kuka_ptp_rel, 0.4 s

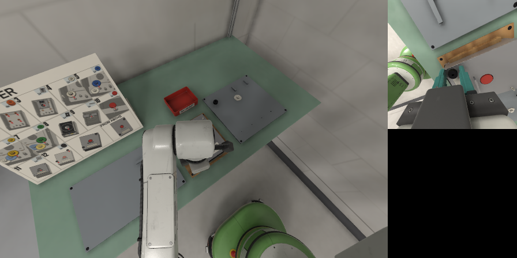R joints -99 54 103 131 -55 -104 -107, 579 95 56, 1 -2 -100, 97 -26 1, 33. Torso joints 509. Base. Head -34 64. Camera 493 160 540, 36 -25 -90, -57 -82 0

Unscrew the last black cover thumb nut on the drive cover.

PTP_REL {A1 3.39, A2 5.96, A3 2.18, A4 -0.67, A5 -3.10, A6 5.29, A7 22.23}
